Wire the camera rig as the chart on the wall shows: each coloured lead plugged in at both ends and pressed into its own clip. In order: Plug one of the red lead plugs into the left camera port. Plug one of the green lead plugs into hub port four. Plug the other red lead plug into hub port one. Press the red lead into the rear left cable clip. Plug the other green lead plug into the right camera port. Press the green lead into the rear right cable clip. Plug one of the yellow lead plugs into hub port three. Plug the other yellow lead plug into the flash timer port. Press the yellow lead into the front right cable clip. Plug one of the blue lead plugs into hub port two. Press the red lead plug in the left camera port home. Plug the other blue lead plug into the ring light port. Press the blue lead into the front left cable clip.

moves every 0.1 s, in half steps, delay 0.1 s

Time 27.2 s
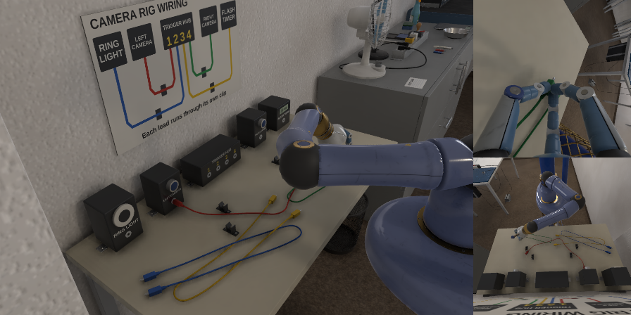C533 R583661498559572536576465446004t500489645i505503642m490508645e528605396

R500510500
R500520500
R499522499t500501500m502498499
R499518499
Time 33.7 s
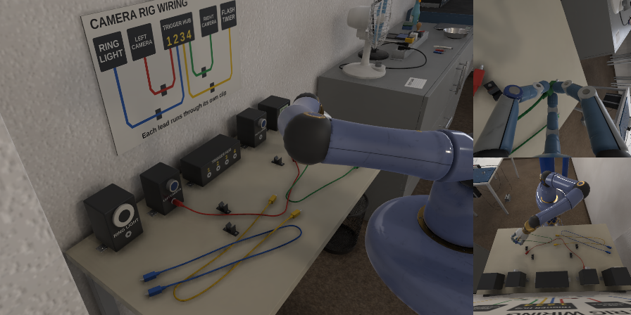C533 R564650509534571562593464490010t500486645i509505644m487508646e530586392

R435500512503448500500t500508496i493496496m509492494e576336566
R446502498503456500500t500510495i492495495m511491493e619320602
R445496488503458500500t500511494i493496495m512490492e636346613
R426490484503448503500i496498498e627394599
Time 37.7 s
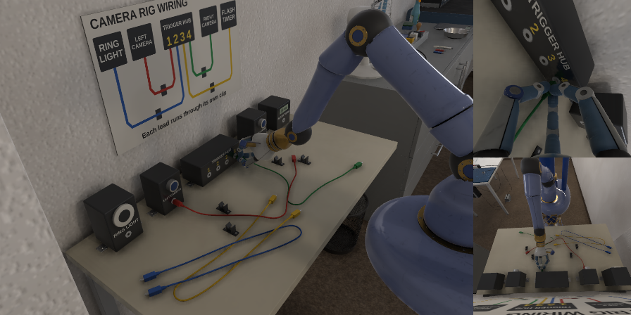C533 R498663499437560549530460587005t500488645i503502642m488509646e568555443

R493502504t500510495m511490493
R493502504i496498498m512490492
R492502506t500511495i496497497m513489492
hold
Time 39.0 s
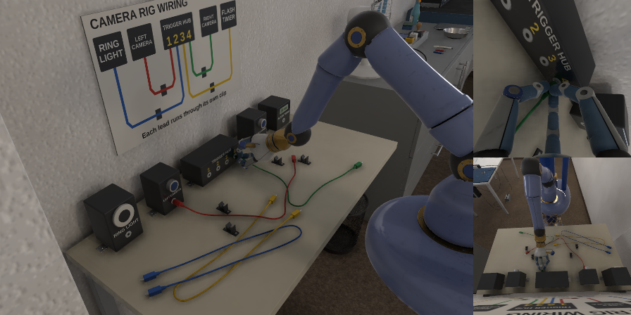C533 R498664499437559550530459586007t500487645i504503641m488510646e568556444

R517514489t500493500i507504501m494502500
R515514490t500493501i510506502m494502500
R507512496500502500500t500493501i512507502m495501500
R501510501i511506503
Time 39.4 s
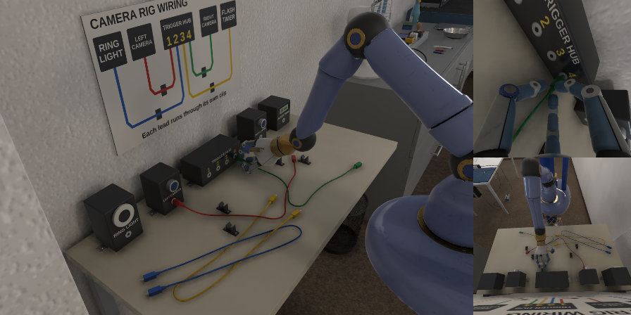C533 R501666497436559550530459586021t500481645i514508644m483512646e568556445

Ri508505503m498500501
Ri502501501
Ri498499500
Ri496498500
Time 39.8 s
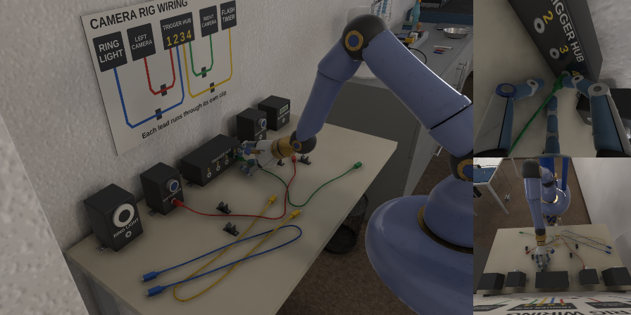C533 R501667497437558551531459586034t500477646i524514647m480512647e567557445

Rt500502501i498499500m503498500
R499500501t500504501i500500499m505497500
Rt500504500i500500499
Rt500506500m505497500
Rt500506500m505497500
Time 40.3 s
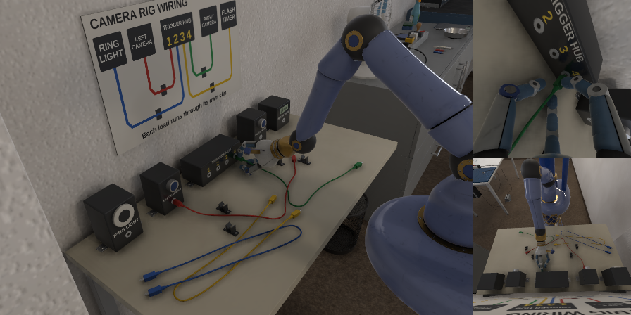C533 R501667497437558551531459586028t500480647i522513646m483510647e567557445

Rt500505500m505497500
Rt500506500m505497500
Rt500506499m505497499
Rt500505500m505496500
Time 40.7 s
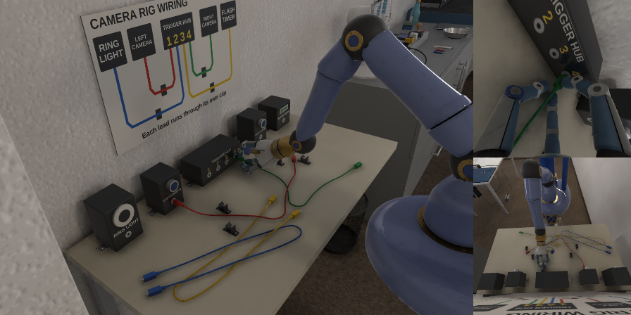C533 R501667497437558551531459586019t500487647i522513646m489507647e567558445

Rt500505500m505497500
Rt500504500m505497499
Rt500501500m502499499
Rt500505497i493496498m508495495
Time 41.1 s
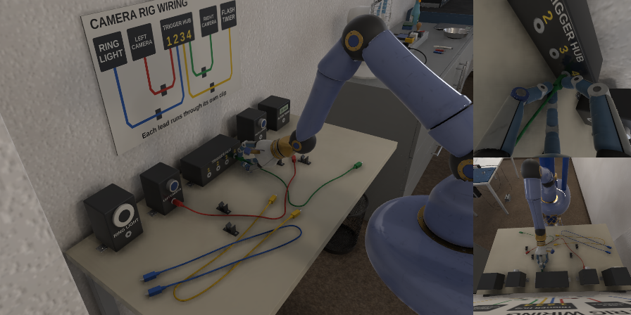C533 R501667497437558551531459586012t500493647i523513646m493504648e567558445

hold
Rt500506497i492496497m508495495
R500500500i491495497m508495495
R499500501t500506496i490495496m509494494
Rt500507496i489494496m510494494
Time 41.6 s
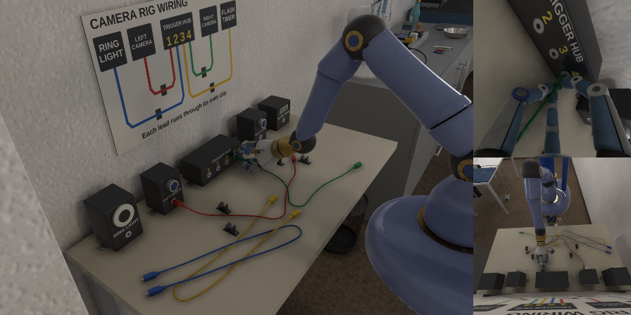C533 R501667497437558551531459586009t500494646i522512646m495503646e567557445

Rt500508496m511493493
R497498500t500509496i487493495m512493493
R496494501t500510495i486492494m513492491
R494494503i486492493m514491490
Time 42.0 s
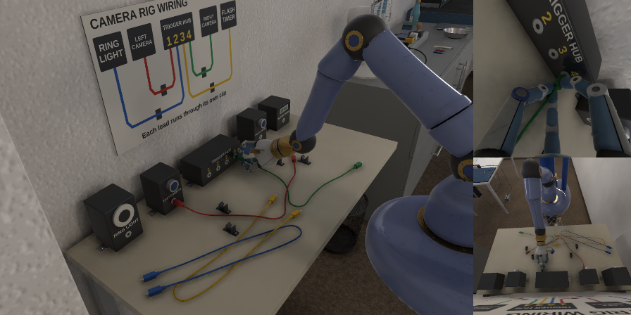C533 R501667497437558551531459586008t500494646i521512646m495503646e567557445

R492496506t500512493i485491493m516491489
R489498509i485491493m517490489
R486498511t500513492i484491492m518490487
R485498513t500514491i483490491m519489486
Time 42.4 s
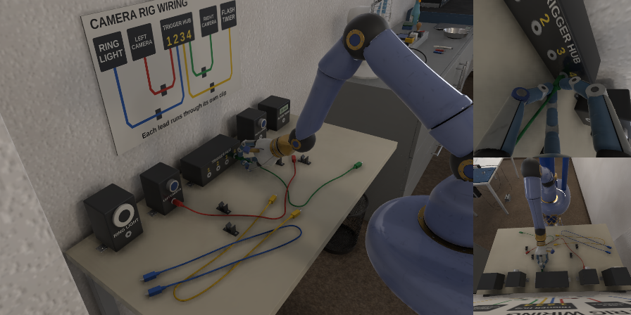C533 R500666497437559551531459586007t500494646i519511645m495503646e567557445

R486500511t500515492i482490491m519490486
Rt500516491i481490490m520490485
Rt500517490i480489489m521489484
R493500504t500518489m523488483
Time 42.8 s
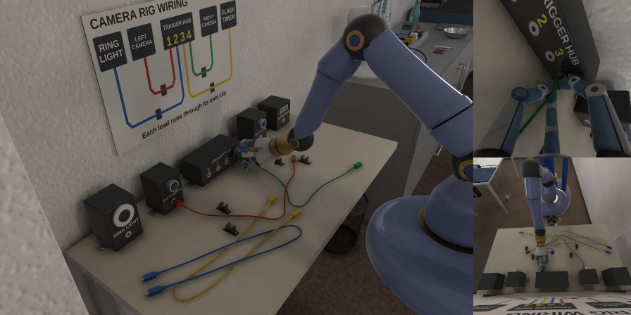C533 R499666498437559551531459586007t500493646i519510645m495502646e567557445

R497500503i479488488m524488482
R497500503t500519488i478487487m524487481
Rt500520487i477487486m525486479
Rt500521487i476486486m526486479
Rt500521486i475486484m527485477
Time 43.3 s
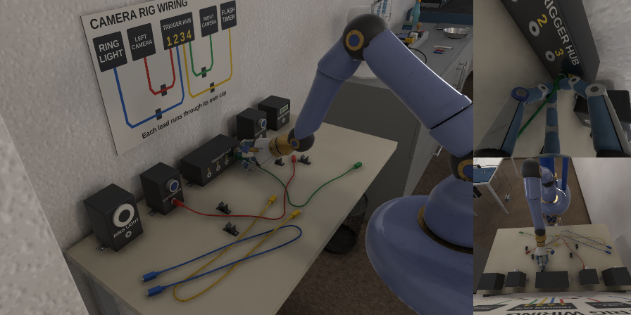C533 R499666498437558551531459586006t500494646i519510645m495502646e567557445

Rt500522486i474485484
Rt500523485i473485483m528484476
hold
Rt500514490i479488488m519490484
Rt500497498i492495497m501501496
Rt500485500i501501501m487509500
Rt500482502i502502502m484511502
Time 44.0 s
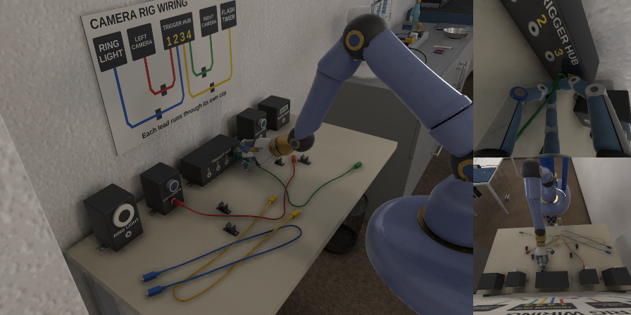C533 R499666498437558551531459586008t500492645i518510645m494501644e567557445

Rt500482502m483512502
Rt500493501i503502502m491505502
Rt500499500m498501500
R503496497t500503500i501501500
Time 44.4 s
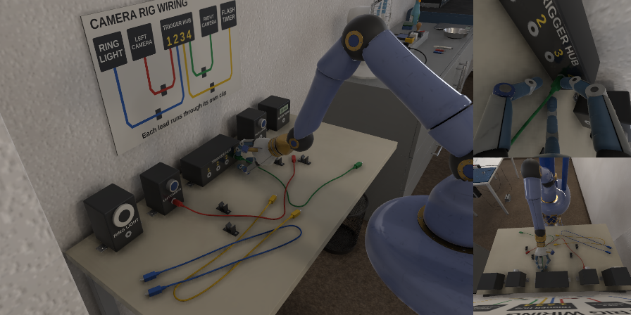C533 R499666498437558551531459586035t500474647i521512647m478513647e567557445

R513480490t500502500i500500499
R525464480e514460477
R545452474497508497500
R563452472493520493500
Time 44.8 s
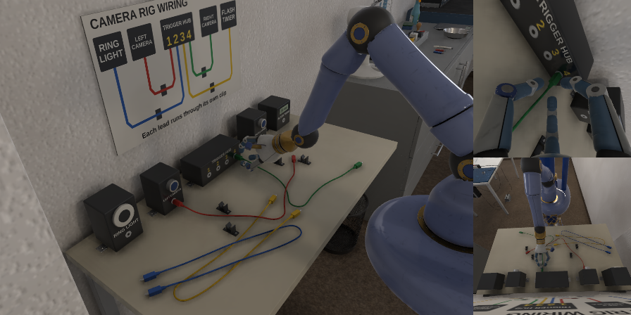C533 R503661496437559551531459586032t500476647i521512646m479512646e569553443

R582466476489532489500
R593484482486538486500
R589500486486536486500
R579512488489530489500
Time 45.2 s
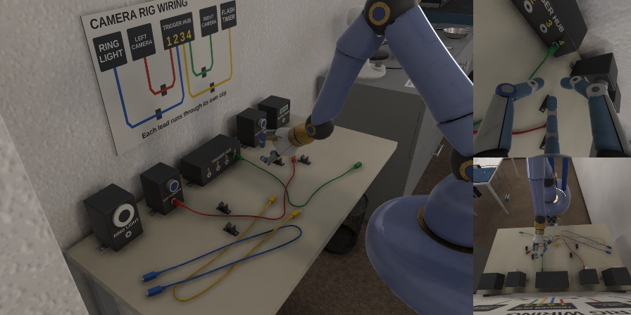C533 R521656491454567558547463580032t500476647i521512646m479512646e573541432

R561520492493518493500
R547524495
R525516497499504499500
hold
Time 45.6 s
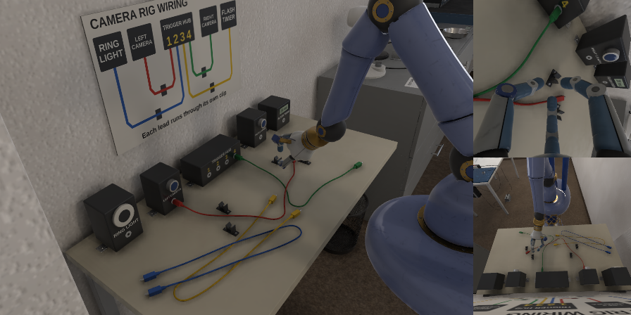C533 R533660490463572559554464576032t500476647i521512646m479512646e574539430

hold
hold
hold
R500516500t500506500i496498500m504498500
R501532501t500511500i491495500m509495500
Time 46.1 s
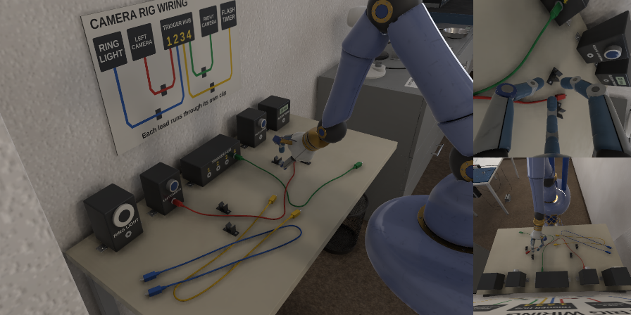C533 R533660490464572560555464576032t500476647i521512646m479512646e574539430

R500538503t500512500i490494500m510494500
R500534500t500506500i491495500m506497500
R500526497t500503500i496497500m505498500
R501518496t500503499i497498499m503498499
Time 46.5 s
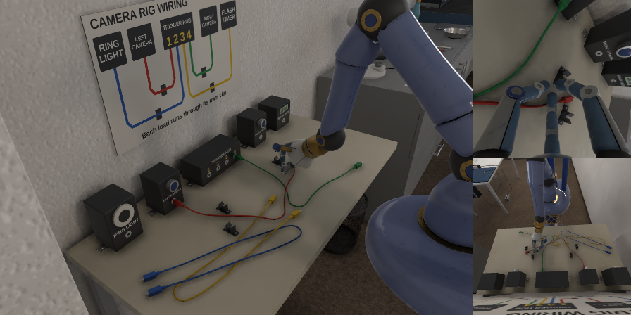C533 R533667490464572560555464576011t500488647i512507647m488507647e570545435

R510510487t500507497i494497496m507496496
R518506476t500499500i499500500m501499500
R521502467t500496502
R522500463t500495503
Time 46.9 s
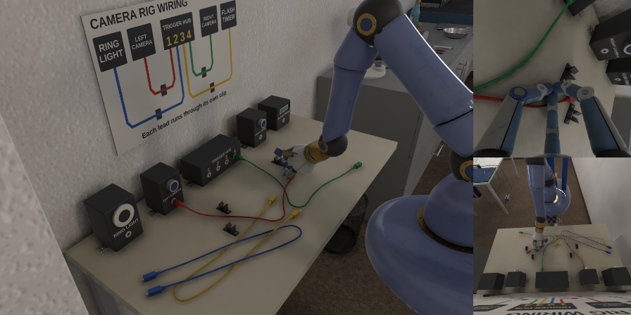C533 R535669487464572560555464576001t500493645i508505645m493505645e569546436

R524502462t500495503m498500502
R524502462t500495502
R524502462t500494502m498500501
R524504462
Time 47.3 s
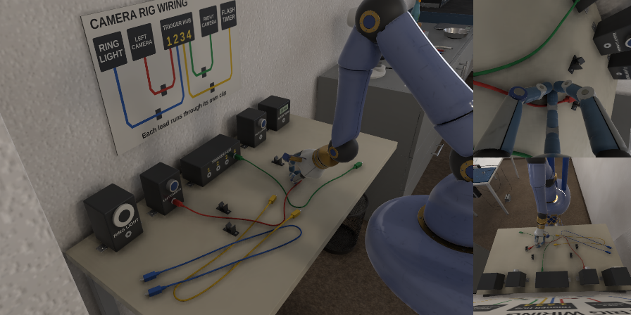C533 R539669480464571560555464576005t500491646i509506647m491506647e570545434

R524504462t500494502m498499500
R524504464t500494503
R519504471
R511504483t500494503
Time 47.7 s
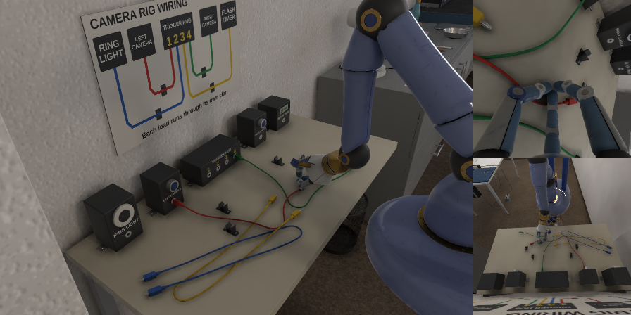C533 R544669472463571560555464576005t500490646i509506647m491506647e569544433

hold
Rt500493503
Rm497499501
Rt500492504
R500502500t500489504i503501500m495501501
R493490507499510499500t500482503i507504500m489504500
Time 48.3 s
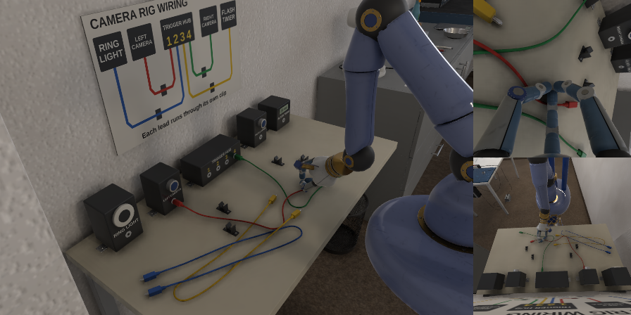C533 R545669470463571560555464576005t500490646i509506647m491506647e569544433

R487476513499522499500t500476502i511506500m484507500
R490472516499536499500t500478500i509505500m489507499
R500472517500546500500t500496499m496504500
R506478517501552499500t500506498m501501500
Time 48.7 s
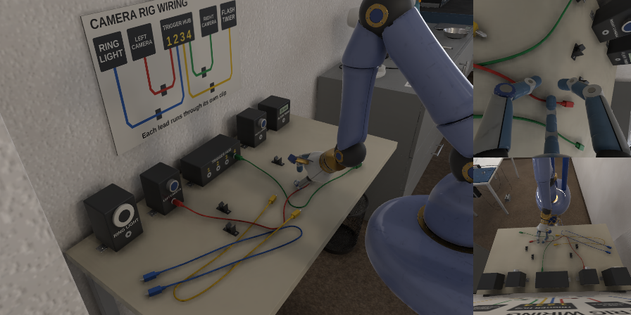C533 R544665473473572564565465567035t500468648i518510646m478511646e569540426

R510482515501552499500t500510499
R511486514500554500500
R514490517500554500500
R516496518500552497500
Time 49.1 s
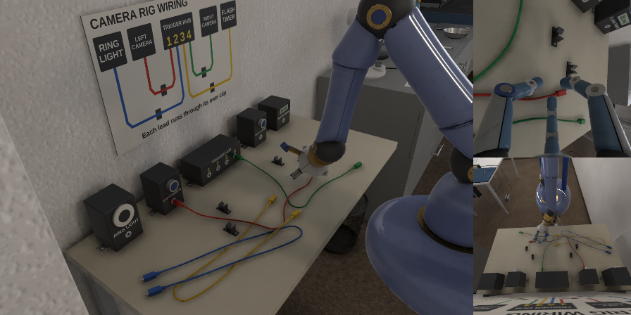C533 R547661476498572569585465539032t500475647i520512646m479512646e565539418

R520502520500550497500
R523510520500538500500
R521516518500524500500
R514510511
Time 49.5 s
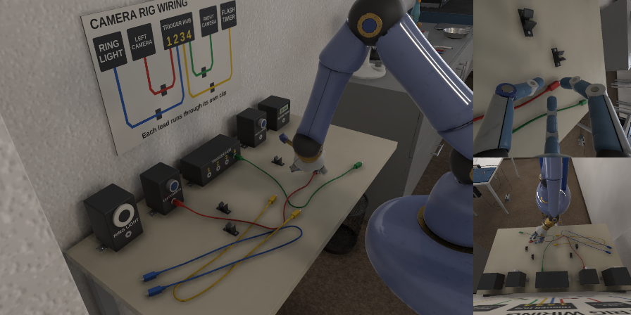C533 R551662480521572566593465509032t500476647i520512646m479512646e561542418

hold
hold
hold
hold
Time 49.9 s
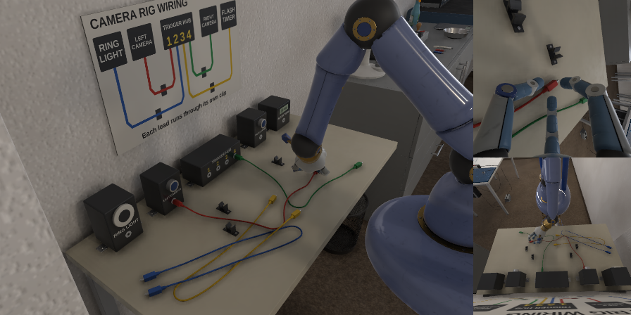C533 R553663481524572565593464505032t500476647i520512646m479512646e560543419

R510504507500514500500
R519508515500526500500
R519516515500526500500
R513522510500520500500
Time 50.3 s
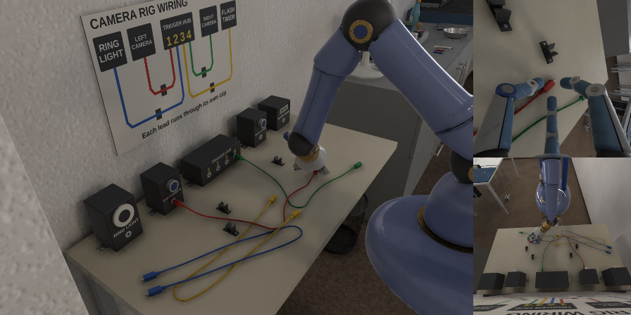C533 R556664483532572562593464494032t500476647i520512646m479512646e560545421

R507524504
R501522501
R500514500
R501510499500500500500
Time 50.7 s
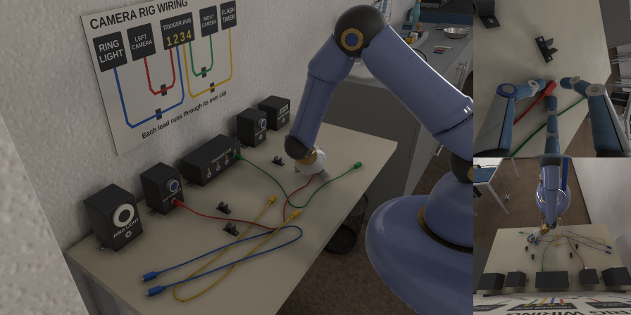C533 R557668484536572560593465487029t500480645i520512646m481512646e557549424

Rt500495502
hold
Rt500498502i498499500m500498501
R503512500t500501502i496498500m505495501
R503516500m502497501
